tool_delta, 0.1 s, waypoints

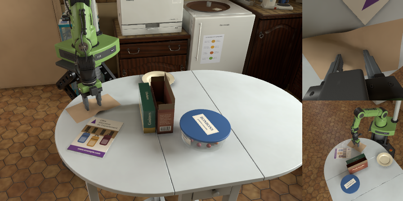R -275 677 948, 0 100 0, -79 0 -61, 52. Camera 690, 0 57 82, 100 0 0

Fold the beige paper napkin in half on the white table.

R500500496499500501538
